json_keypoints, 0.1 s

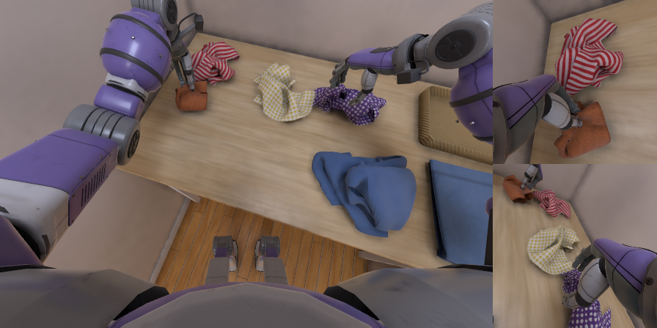R 487 -262 931, -1 0 -100, 87 50 0, 55, tips 15 12 124, 21 82 125, 4 82 125, -13 83 122. L 593 178 854, -42 -12 -90, -87 -25 43, 3, tips 13 -35 126, 20 -52 126, 5 -54 125, -13 -48 122. Base. Head 0 69. Camera 139 0 1297, 36 0 -93, 0 -100 0
{"right": {"points": [488.1, -261.8, 1050.8, 454.7, -280.4, 930.9, 520.1, -242.8, 930.6], "thumb": [15.1, 11.6, 123.9], "index": [20.9, 82.0, 125.3], "middle": [4.4, 82.2, 125.1], "ring": [-12.6, 82.7, 121.8]}, "left": {"points": [642.4, 192.1, 962.2, 582.8, 175.3, 858.8, 602.4, 180.8, 849.1], "thumb": [13.3, -35.2, 125.8], "index": [20.3, -52.0, 126.1], "middle": [4.6, -53.6, 124.7], "ring": [-12.8, -48.1, 122.1]}, "base": [0.0, 0.0, 0.000], "head": [-0.001, 1.199]}

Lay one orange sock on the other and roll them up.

{"right": {"points": [488.3, -261.9, 1050.7, 455.0, -280.4, 930.8, 520.1, -242.9, 930.5], "thumb": [15.1, 11.7, 123.9], "middle": [4.1, 82.9, 125.2]}, "left": {"points": [651.2, 193.5, 955.6, 588.7, 176.0, 854.2, 605.7, 180.8, 844.8], "thumb": [19.0, -70.5, 109.8], "index": [19.3, -31.8, 117.6], "middle": [4.4, -46.1, 121.1], "ring": [-12.4, -47.3, 121.1]}, "base": [0.1, 0.0, 0.000], "head": [0.000, 1.198]}
